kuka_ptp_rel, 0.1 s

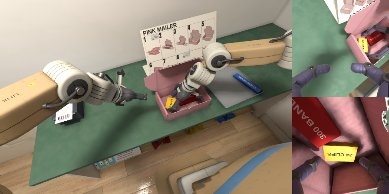R joints 71 -6 -94 59 -54 -18 0, 443 51 37, 21 31 -93, -84 55 0, 77, tips 0 -47 146, 0 46 146. L joints 92 53 -105 110 -45 -4 -150, 442 222 153, 31 -42 -85, -45 -85 26, 36, tips 0 27 130, 0 -26 130. Torso joints 553. Base. Camera 128 240 610, 55 -11 -83, -30 -95 -7

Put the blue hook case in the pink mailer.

R: PTP_REL {A1 2.02, A2 1.68, A3 2.22, A4 4.66, A5 -3.80, A6 -0.56, A7 3.27}
R: GRIP(76.7)
